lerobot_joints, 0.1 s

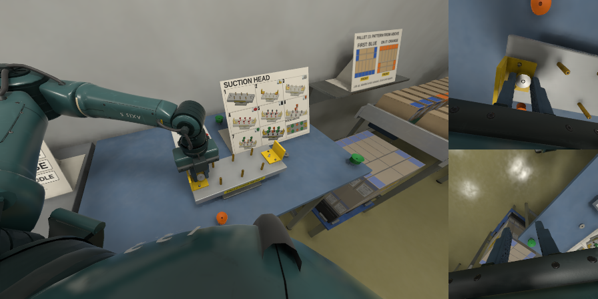R joints 120 72 -93 103 -74 113 -146, 390 -381 1152, 0 0 -100, 0 100 0, 40. L joints 97 48 -104 128 -91 80 117, 343 160 946, -1 0 -100, 61 -80 0, 25. Torso joints 408. Base. Head 15 46. Camera 107 21 1337, 67 18 -72, 26 -97 0
{"right_j1.pos": 120.4, "right_j2.pos": 71.8, "right_j3.pos": -93.5, "right_j4.pos": 102.7, "right_j5.pos": -74.4, "right_j6.pos": 112.6, "right_j7.pos": -146.3, "right_grip.pos": 37, "left_j1.pos": 97.0, "left_j2.pos": 48.1, "left_j3.pos": -104.0, "left_j4.pos": 127.9, "left_j5.pos": -91.4, "left_j6.pos": 80.3, "left_j7.pos": 116.6, "left_grip.pos": 23, "t1.pos": 408.0, "forward.pos": 0.0, "left.pos": 0.0, "turn_left.pos": 0.0, "pan.pos": 15.0, "tilt.pos": 46.0}

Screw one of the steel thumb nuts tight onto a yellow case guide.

{"right_j1.pos": 120.6, "right_j2.pos": 71.7, "right_j3.pos": -93.4, "right_j4.pos": 102.5, "right_j5.pos": -74.3, "right_j6.pos": 112.8, "right_j7.pos": -146.2, "right_grip.pos": 37, "left_j1.pos": 98.1, "left_j2.pos": 48.0, "left_j3.pos": -104.6, "left_j4.pos": 128.0, "left_j5.pos": -90.8, "left_j6.pos": 80.1, "left_j7.pos": 89.7, "left_grip.pos": 0, "t1.pos": 406.3, "forward.pos": 0.0, "left.pos": 0.0, "turn_left.pos": 0.0, "pan.pos": 15.0, "tilt.pos": 46.0}
